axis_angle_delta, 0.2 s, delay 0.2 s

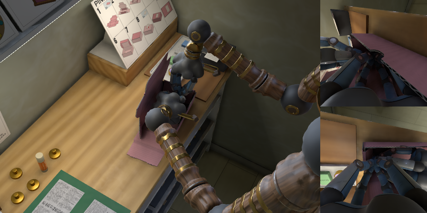R 607 -190 868, 8 17 -98, 56 81 18, 0, tips 0 -9 180, 8 0 178, 1 11 181, -9 2 181. L 616 -167 824, 19 -81 -56, -77 23 -60, 0, tips 0 8 179, 10 0 181, -1 -8 180, -11 0 179. Base. Camera 171 737 1983, 32 -56 -77, -85 -53 4

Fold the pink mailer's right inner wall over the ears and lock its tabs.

right position: -0.2 0.0 1.5; rotation: 0.97 0.20 0.12 4.0; thumb: 0.0 2.5 -1.7; index: -3.2 -0.1 -2.4; middle: -0.1 -3.7 -2.8; ring: 3.6 -0.1 -2.8
left position: 0.1 -0.2 0.0; rotation: 0.07 0.92 0.39 1.2; gripper: 0.0; thumb: 0.0 -2.5 -1.7; index: -3.8 -0.1 -2.9; middle: 0.1 3.5 -2.8; ring: 3.4 0.0 -2.6
base: 0.0 0.0 0.0
